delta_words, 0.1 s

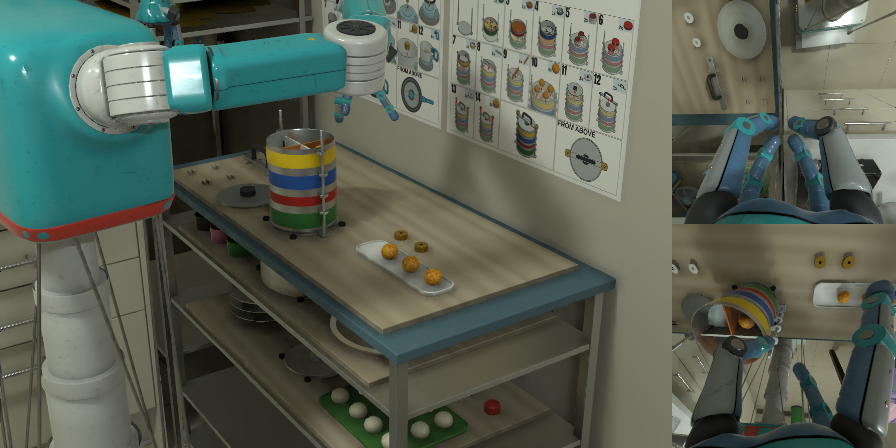R 2 493 1672, -14 99 0, -22 -3 -97, 34, tips 0 -23 123, 95 0 110, 0 24 123, -96 0 108. L -367 448 1936, 0 100 1, -25 0 -97, 17, tips 0 15 123, 16 0 123, 0 -15 123, -15 0 123. Base. Camera 750, -1 39 92, 100 2 0

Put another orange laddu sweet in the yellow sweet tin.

R right 29 near 44 tipaway 1i501500499m500500500r500500500 L right 0 close 1t500499499i500500501m500500500r500500500
